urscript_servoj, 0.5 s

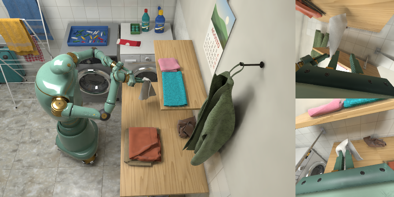R joints 83 8 -45 93 51 -105 74, 674 -29 1173, 90 16 -42, 18 -98 0, 7. L joints 55 53 -44 131 40 -54 -115, 562 144 1080, 85 -50 -18, 49 87 -8, 34. Torso joints 271. Base. Camera 609 -1165 2450, 6 60 -80, 100 -6 3
servoj([1.4547, 0.1398, -0.7926, 1.6307, 0.8852, -1.8271, 1.2959]) # right
rq_move(240) # right
servoj([0.9671, 0.9316, -0.7676, 2.2878, 0.6933, -0.9403, -2.0105]) # left
rq_move(177) # left
set_torso([0.271])
set_base([0.000, 0.000, 0.0000])

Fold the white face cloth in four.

servoj([1.5088, 0.1177, -0.7928, 1.6234, 0.8802, -1.8495, 1.3163]) # right
servoj([0.9993, 0.9629, -0.8322, 2.2274, 0.7184, -0.7542, -2.2052]) # left
set_base([0.000, 0.000, 0.0001])
